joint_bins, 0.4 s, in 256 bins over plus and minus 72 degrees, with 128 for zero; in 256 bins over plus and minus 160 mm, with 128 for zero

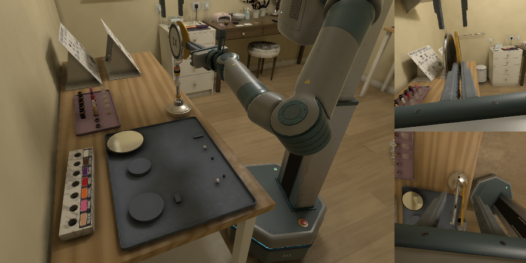R joints 120 35 -112 112 -68 78 142, 543 -158 421, 0 0 -100, -95 -30 0, 60. L joints 43 45 -77 131 -22 -14 -105, 482 -46 326, 39 -92 0, -92 -39 5, 5. Torso joints 844. Base. Camera 561 920 614, -9 -81 -58, -99 11 0

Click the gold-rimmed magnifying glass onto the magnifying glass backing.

123 128 126 130 123 124 129 104 127 128 129 126 128 129 129 1 128 128 128 128
